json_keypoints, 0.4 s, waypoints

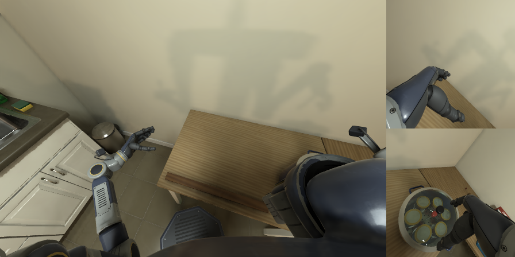R 110 -573 297, 0 0 -100, -9 -100 0, 96, tips 15 -12 123, 23 105 125, 6 107 126, -10 40 66, -21 40 59. L 478 92 235, 3 -100 -7, -100 -3 0, 96, tips 16 12 122, 21 -106 124, 4 -106 125, -12 -107 121, -28 -105 102. Base. Camera 105 -18 743, 60 -14 -79, -23 -97 0
{"right": {"points": [110.6, -572.4, 416.5, 115.9, -514.9, 296.4, 104.9, -630.4, 296.7], "thumb": [15.0, -11.9, 123.0], "index": [23.3, 104.9, 124.6], "middle": [6.3, 106.8, 125.6], "ring": [-10.0, 40.4, 66.0], "little": [-21.0, 39.6, 59.2]}, "left": {"points": [474.0, 211.6, 243.1, 419.6, 90.2, 234.6, 535.5, 93.7, 234.7], "thumb": [15.5, 11.6, 122.5], "index": [20.9, -106.1, 124.1], "middle": [3.6, -105.7, 125.4], "ring": [-12.3, -106.9, 121.5], "little": [-27.9, -104.8, 102.0]}, "base": [0.0, 0.0, 0.000]}

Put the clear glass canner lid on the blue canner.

{"done": true}
